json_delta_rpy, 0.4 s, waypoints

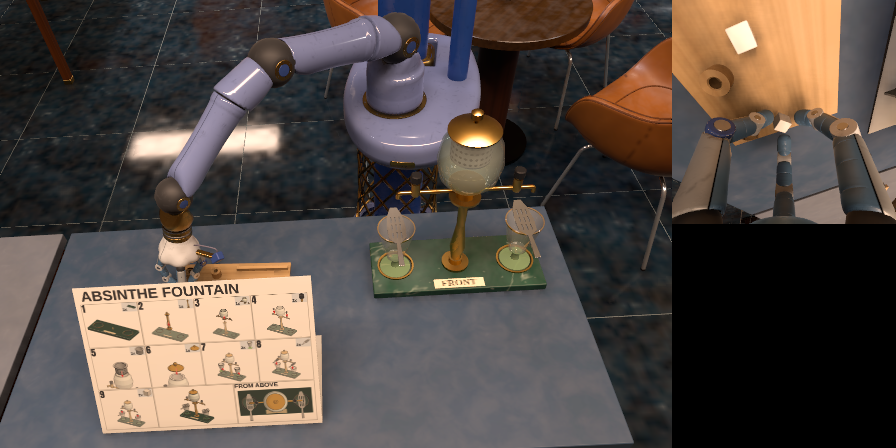R 564 -424 27, 16 -13 -98, 78 -59 21, 28, tips 0 -22 147, 19 11 147, -19 11 146. Base. Camera 1267 106 1065, -66 -15 -74, -17 98 -5

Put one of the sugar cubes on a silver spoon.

{"arm": {"position": {"x": 0.1, "y": 0.0, "z": 0.7}, "rotation": {"roll": 0.0, "pitch": 0.0, "yaw": -0.1}, "grip": 0.12, "thumb": {"thumb_x": 0.0, "thumb_y": 6.2, "thumb_z": 0.0}, "index": {"index_x": -5.0, "index_y": -3.0, "index_z": 0.0}, "middle": {"middle_x": 4.0, "middle_y": -3.0, "middle_z": 0.0}}}
